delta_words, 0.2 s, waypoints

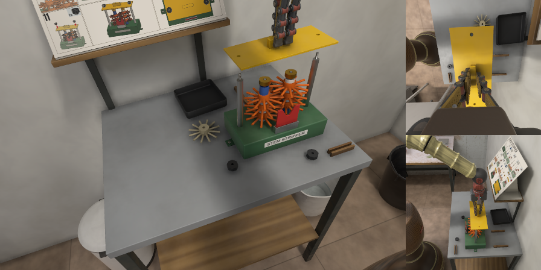R 149 258 560, 0 100 1, -31 -1 95, 13. Base. Camera 545, -8 71 70, 99 11 0

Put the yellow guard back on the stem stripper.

R right 1 down 14 near 18 tipnear 1 close 6 B500500500
